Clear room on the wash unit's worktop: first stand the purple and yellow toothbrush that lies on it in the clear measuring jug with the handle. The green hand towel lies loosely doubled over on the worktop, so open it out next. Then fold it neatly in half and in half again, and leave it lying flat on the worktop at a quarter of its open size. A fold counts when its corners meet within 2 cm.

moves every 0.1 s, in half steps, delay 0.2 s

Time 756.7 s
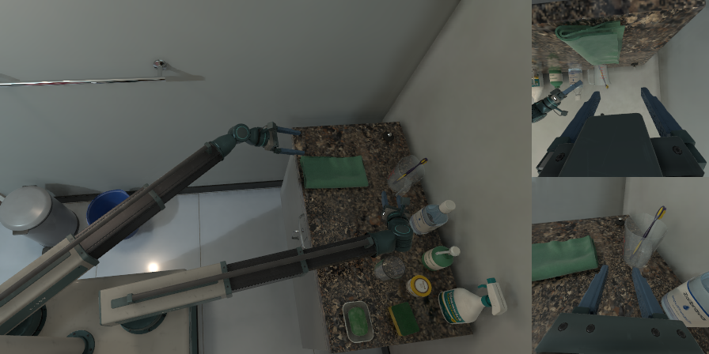C564 R634777370524555580596500471044e593742314 L551764415593534510489500599076e473742391

R528506496494508504500
R524504498496508502500
R520502499496506502500
R510498499
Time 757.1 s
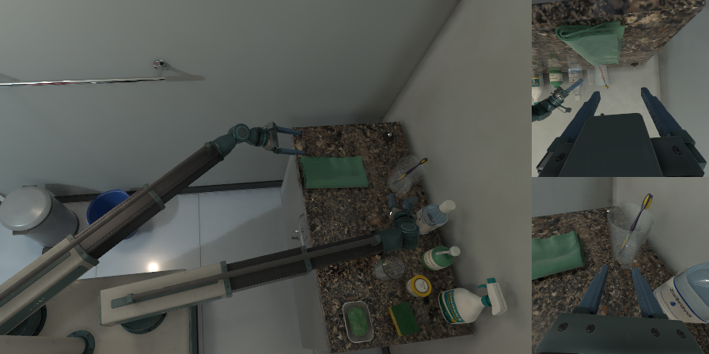C564 R642780369528560575593500465044e599742315 L551764415593534510489500599076e473742391

hold
R498494498
R498494498
hold
R500492504
R503492508500500498503
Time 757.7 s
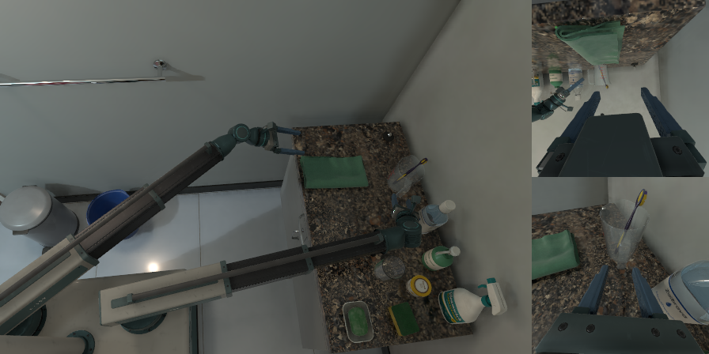C564 R644781369529561574593500463044e601742316 L551764415593534510489500599076e473742391

R507490513502500498500
R507490515502500500497
R509490519502500500500
R509488521502500498496
